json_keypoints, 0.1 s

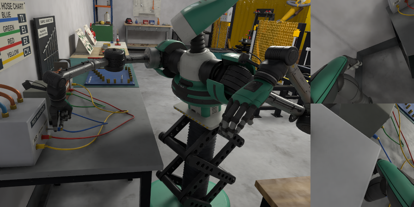R 659 -150 53, 18 25 -95, -40 -86 -30, 10, tips 15 33 125, 23 57 125, 4 58 125, -10 43 56, -22 42 51. L 261 402 232, 0 0 -100, -100 0 0, 96, tips 15 12 123, 21 -106 124, 4 -106 125, -13 -107 122, -28 -104 102. Base. Camera 775 761 520, -51 -78 -38, -85 53 5
{"right": {"points": [636.9, -180.4, 167.4, 664.5, -137.6, 57.7, 652.5, -163.3, 48.7], "thumb": [14.7, 33.2, 124.5], "index": [23.3, 57.5, 125.3], "middle": [4.2, 58.4, 124.9], "ring": [-9.7, 43.3, 55.6], "little": [-22.1, 42.0, 50.5]}, "left": {"points": [261.0, 401.9, 352.4, 203.0, 401.9, 232.4, 319.0, 402.0, 232.4], "thumb": [15.0, 12.0, 123.1], "index": [21.1, -105.7, 124.2], "middle": [4.0, -106.2, 125.3], "ring": [-12.6, -106.9, 121.5], "little": [-28.1, -104.4, 102.2]}, "base": [0.0, 0.0, 0.000]}

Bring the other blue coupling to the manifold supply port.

{"right": {"points": [639.5, -181.6, 167.0, 665.2, -143.1, 55.9, 657.1, -160.3, 49.8], "thumb": [20.0, 64.1, 110.7], "index": [20.7, 41.8, 119.1], "middle": [5.2, 45.4, 117.9], "ring": [-9.8, 42.6, 56.0], "little": [-21.8, 42.1, 50.4]}, "left": {"points": [260.9, 401.8, 352.5, 202.8, 401.7, 232.5, 318.8, 401.9, 232.4]}}
